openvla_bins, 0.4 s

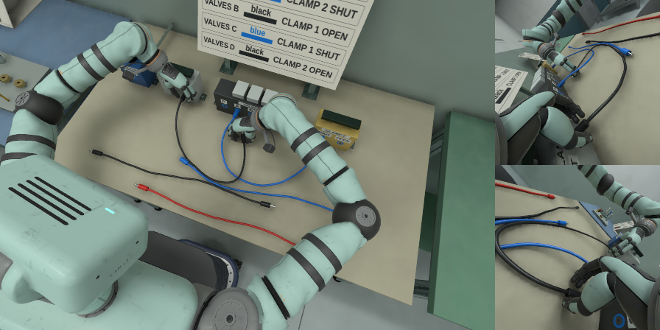R -16 -79 756, -1 38 93, -94 -32 12, 26, tips 13 20 104, 20 58 105, 6 58 105. L -203 -213 776, 0 37 93, -94 -33 13, 25, tips 13 -21 105, 20 -58 105, 5 -58 105. Base. Camera 687, 0 -37 -93

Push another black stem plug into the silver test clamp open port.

128 116 106 128 128 128 81 128 128 128 128 128 128 128 128 128 128 128 128 128 128 128 78 128 128 128 128 128 128 128 128 128 128 128 128
